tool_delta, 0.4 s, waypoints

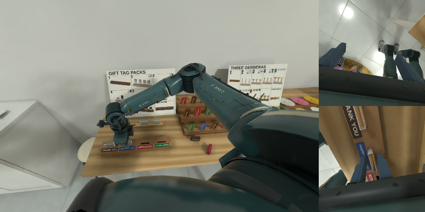R -158 480 265, 0 100 0, -10 0 100, 24. L -485 323 23, 0 100 0, 88 0 47, 110. Base. Head -28 42. Camera 536, 0 67 74, 100 0 0

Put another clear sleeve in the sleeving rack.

R500500496 B500500500
